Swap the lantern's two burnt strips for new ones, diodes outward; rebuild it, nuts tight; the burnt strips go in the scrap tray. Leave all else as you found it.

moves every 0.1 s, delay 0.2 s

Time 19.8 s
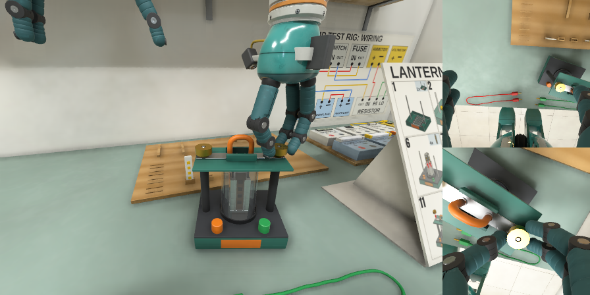C524 R517525311500600500582500557019t500482646i512518646m488518647e581432294 L456489319500600500596500528126t500575645i512426647m488426647e411447262 E484524

Rt500508496i500495497m500492497
R500500500500484500500i500495498
R500500500500460500500t500509497i500494498m500492497e503505501
R501499500500444501500
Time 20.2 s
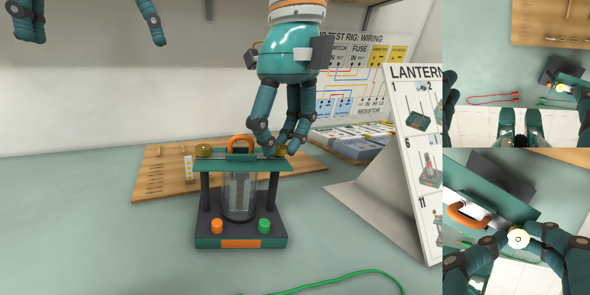C524 R517526311500600500582500558016t500483645i512516646m488517647e580432294 L456489319500600500596500528126t500575645i512426647m488426647e411447262 E484524

R501499500500440501500m500492498e505507501
R501500500500440500500t500510496i500494498m500491497
R500499500501440500500t500512495i500493498m500490497
R501499501500439500500e504506501
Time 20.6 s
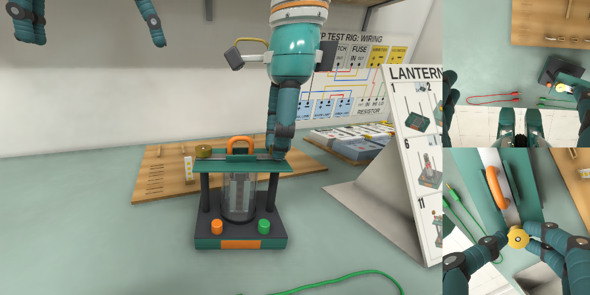C524 R517526311500600500515500599015t500483645i512516646m488516646e583436294 L456489319500600500596500528126t500575645i512426647m488426647e411447262 E484524

R501499501500439500500
R500500501500440500500
R500500502500440500500e503506502
R500500502500439500500
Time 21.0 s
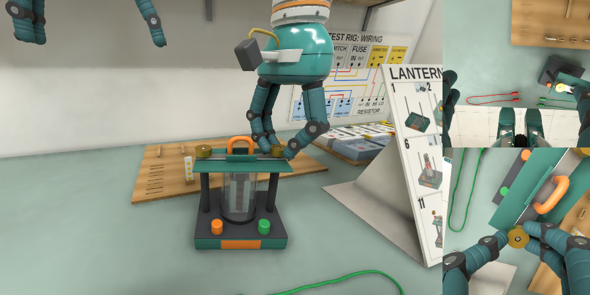C524 R517526311500600500432500573015t500483645i512515646m488516647e585439295 L456489319500600500596500528126t500575645i512426647m488426647e411447262 E484524

R499500501500439500500
R499501500500439499500e500505502
R499500501500440499500
R499500500500440499500
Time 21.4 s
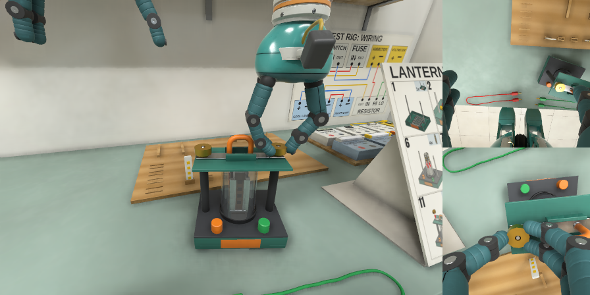C524 R518525312499600500400499492015t500483645i512516646m488515646e587442296 L456489319500600500596500528126t500575645i512426647m488426647e411447262 E484524

R499500500500439500500t500513495i500491497m500495498e500505501
R499500500500439500500
R499500500500439500500
R499500499500440499500t500512495m500492497e499505502
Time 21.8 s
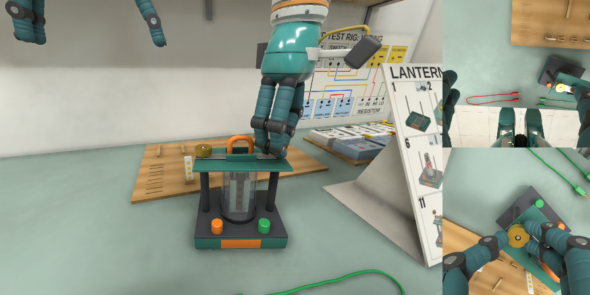C524 R517525312500600500444500417015t500484645i512516646m488515646e587444296 L456489319500600500596500528126t500575645i512426647m488426647e411447262 E484524

R498500499500440500500
R499500499500440500500t500506498i500496499m500496499e500503501
R499500499500440500500t500499500i500501500m500501500
R500499499501471500500t500498500i500502500m500502500
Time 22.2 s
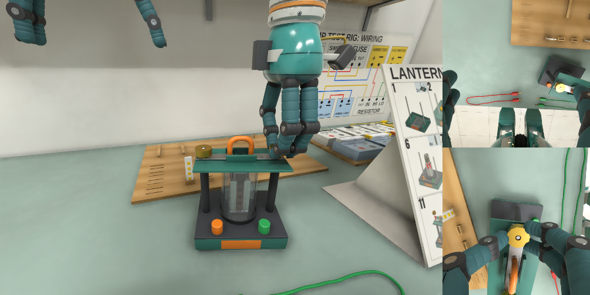C524 R517526312500600500541500409015t500484645i512516646m488515646e587447297 L456489319500600500596500528126t500575645i512426647m488426647e411447262 E484524

R501497500500519500500t500497500i500503500m500503500
R502497500500550500500t500497500i500504500m500504500e500493498
R501498501500559500500t500496500i500505500m500506500
R501497500500560500500t500496500i500503500e499492498
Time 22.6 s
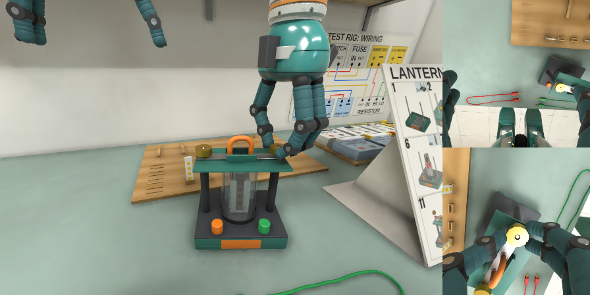C524 R517525312500600500543500410020t500480645i512519647m488517647e588448297 L456489319500600500596500528126t500575645i512426647m488426647e411447262 E484524

R501495500500561500500m500503500
R500494500500561500500t500499500
R500496500500561500500e498491497
R501497500500561500500e498490497
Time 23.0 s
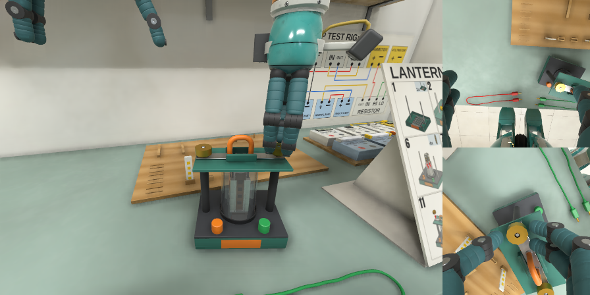C524 R517523312500600500456500410029t500476645i512522647m488522647e587444296 L456489319500600500596500528126t500575645i512426647m488426647e411447262 E484524

R500499500500560500500
R500501499500560500500e497494499
R500499500500560500500
R500499499500560500500
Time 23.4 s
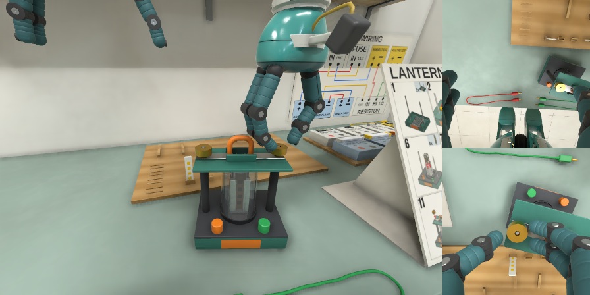C524 R517522312500600500402500478029t500476645i512522647m488522647e587441295 L456489319500600500596500528126t500575645i512426647m488426647e411447262 E484524

R500501499500561500500e496492498
R500502499500560500500
R499504499500560500500
R500506499500560500500e495494500
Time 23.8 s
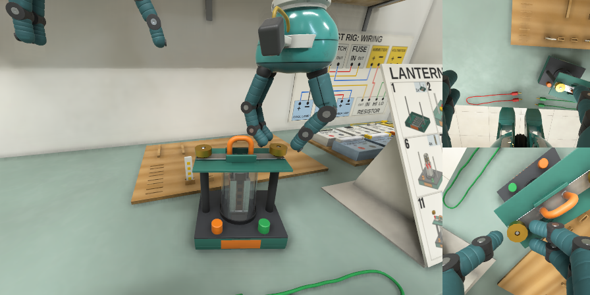C524 R517522312500600500422500563029t500476645i512522647m488522647e585438295 L456489319500600500596500528126t500575645i512426647m488426647e411447262 E484524

R499504501500561500500e494492499
R499503500500561500500e494492498
R499501500501560500500t500501500i500499500m500499500
R500503500500560500500t500505500i500495500m500495500
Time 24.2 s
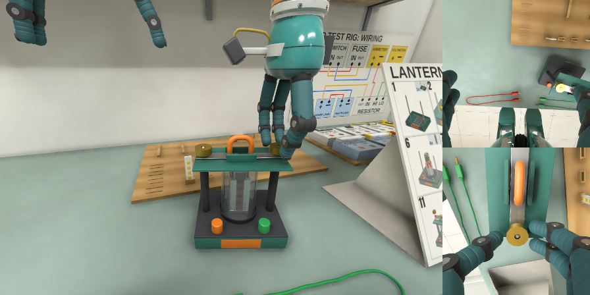C524 R517524311500600500501500600029t500476645i512522647m488522647e583435294 L456489319500600500596500528126t500575645i512426647m488426647e411447262 E484524

R500504501500560500500e494493499
R499502501500545500500t500505500i500495500m500495500e494491498
R500500500500521500500i500498500m500498500
Rt500504499i500498499m500498499
